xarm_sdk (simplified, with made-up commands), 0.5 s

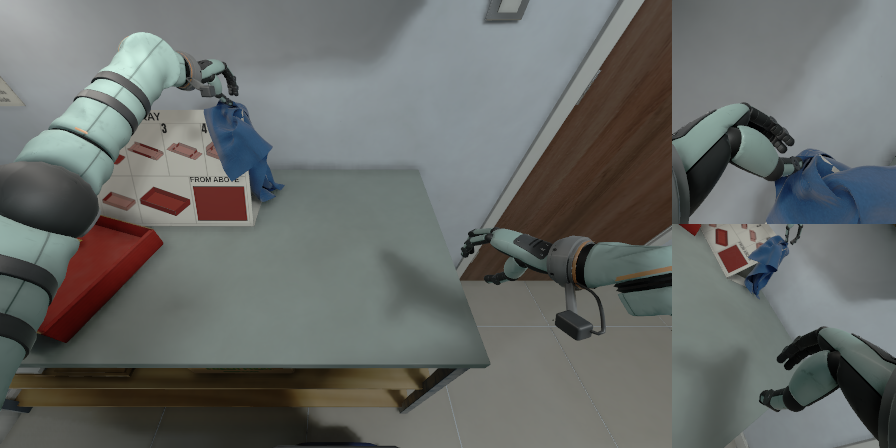R 424 -242 951, 23 12 -97, 84 48 26, 39, tips 13 14 105, 18 65 105, 4 66 105. L 820 251 1075, 44 -13 -89, -85 24 -46, 16, tips 13 -25 104, 17 -54 105, 3 -54 105. Base. Head 0 36. Camera 178 -1 1314, 68 0 -73, 0 -100 0
right.set_servo_cartesian([424.1, -241.8, 951.1, 165.0, 0.3, 119.6])
right.set_gripper_position(412)
right.move_thumb(12.7, 13.6, 104.6)
right.move_index(18.0, 65.0, 105.2)
right.move_middle(3.6, 65.6, 105.1)
left.set_servo_cartesian([819.9, 251.0, 1074.7, -152.8, 0.0, -106.0])
left.set_gripper_position(164)
left.move_thumb(13.0, -25.5, 104.2)
left.move_index(17.3, -53.6, 105.2)
left.move_middle(3.4, -53.6, 105.2)
base.move(0.0, 0.0, 0.0)
head.move(0.1, 36.1)

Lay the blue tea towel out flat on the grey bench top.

right.set_servo_cartesian([424.1, -241.6, 951.1, 165.1, 0.3, 119.6])
right.set_gripper_position(414)
right.move_thumb(12.8, 13.5, 104.6)
right.move_middle(3.6, 65.8, 105.0)
left.set_servo_cartesian([805.7, 238.6, 1087.1, -153.3, 0.8, -105.7])
left.set_gripper_position(458)
left.move_thumb(12.9, -10.6, 104.3)
left.move_index(17.3, -68.0, 105.3)
left.move_middle(3.4, -68.3, 105.2)
base.move(0.0, -0.2, 0.0)
head.move(0.2, 36.2)
